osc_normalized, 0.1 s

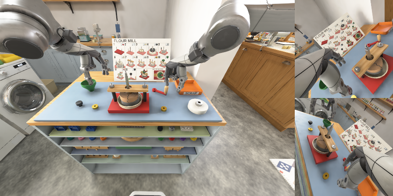R 499 -99 153, 0 0 -100, 82 57 0, 27, tips 14 20 134, 16 81 136, 7 47 80, -11 43 71. L 527 220 181, -1 -7 -100, -97 25 -1, 77, tips 11 -4 134, 26 -98 136, 6 -97 135, -11 -43 71. Camera 140 2 379, 77 1 -63, 2 -100 0

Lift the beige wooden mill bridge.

[0.000, 0.000, 0.000, 0.000, 0.000, 0.000, 0.46, 0.000, 0.000, 0.000, 0.000, 0.000, 0.000, 0.000, 0.000, 0.000, 0.000, 0.000, 0.000, 0.013, -0.063, -0.003, -0.049, 0.004, 0.057, -0.46, 0.000, 0.000, 0.000, 0.000, -0.008, 0.001, 0.000, 0.000, 0.000, 0.000, 0.000, 0.000]
